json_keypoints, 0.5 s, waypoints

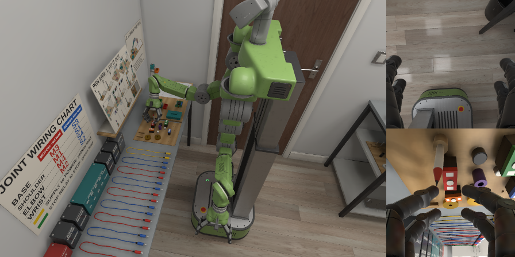R 550 -134 56, 2 47 -88, -100 5 0, 29, tips 18 -23 146, 18 23 146, -18 23 146, -18 -22 146. L 88 490 22, 3 34 -94, 100 -9 0, 126, tips 18 74 147, 18 -74 147, -18 -74 147, -18 74 147. Base. Camera 157 902 1082, 8 -70 -71, -99 -16 4
{"right": {"points": [547.0, -190.1, 162.1, 574.1, -135.1, 56.1, 525.0, -132.5, 56.3], "thumb": [18.4, -22.6, 146.5], "index": [18.4, 22.6, 146.4], "middle": [-18.4, 22.7, 146.1], "ring": [-18.4, -22.2, 146.1]}, "left": {"points": [85.0, 449.1, 134.2, 161.0, 483.8, 21.2, 15.5, 496.9, 21.9], "thumb": [18.4, 74.0, 146.6], "index": [18.4, -74.1, 146.5], "middle": [-18.4, -74.1, 146.5], "ring": [-18.4, 74.1, 146.5]}, "base": [0.0, 0.0, 0.000]}

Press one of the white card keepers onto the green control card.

{"right": {"points": [547.1, -190.3, 137.1, 574.4, -135.3, 31.1, 525.1, -132.6, 31.3], "thumb": [18.4, -22.6, 146.4], "index": [18.4, 22.7, 146.3], "middle": [-18.4, 22.8, 146.1], "ring": [-18.4, -22.3, 146.1]}, "left": {"points": [84.1, 449.2, 134.5, 160.9, 483.4, 22.0, 15.4, 496.6, 21.6]}, "base": [0.1, -0.5, 0.001]}
